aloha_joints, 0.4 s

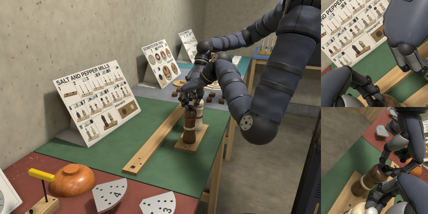R joints 49 37 -75 107 74 -56 -31, 405 -29 174, 0 0 -100, -2 100 0, 10, tips 12 34 124, 25 59 125, 6 59 124, -9 40 61, -20 40 55. L joints 9 25 -47 128 -4 -90 51, 399 92 174, 0 0 -100, -100 2 0, 11, tips 15 -35 124, 24 -61 125, 6 -61 124, -9 -40 61, -21 -40 55. Torso joints 884. Base. Camera 120 1014 579, 38 -84 -39, -91 -41 2
[0.163, 0.443, -0.819, 2.226, -0.072, -1.577, 0.885, 0.11, 0.015, -0.035, 0.124, 0.024, -0.061, 0.125, 0.006, -0.061, 0.124, -0.009, -0.040, 0.061, -0.021, -0.040, 0.055, 0.849, 0.647, -1.301, 1.868, 1.294, -0.978, -0.547, 0.10, 0.012, 0.034, 0.124, 0.025, 0.059, 0.125, 0.006, 0.059, 0.124, -0.009, 0.040, 0.061, -0.020, 0.040, 0.055, 0.884, 0.000, 0.000, 0.000]

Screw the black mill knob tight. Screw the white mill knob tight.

[0.182, 0.515, -0.816, 2.235, 0.051, -1.472, 0.778, 0.00, 0.018, -0.056, 0.116, 0.022, -0.048, 0.120, 0.006, -0.052, 0.120, -0.010, -0.041, 0.058, -0.021, -0.041, 0.052, 0.706, 0.669, -1.234, 2.031, 0.785, -0.990, 0.152, 0.00, 0.019, 0.051, 0.118, 0.022, 0.052, 0.122, 0.006, 0.052, 0.122, -0.009, 0.041, 0.057, -0.021, 0.040, 0.052, 0.884, 0.000, 0.000, 0.000]
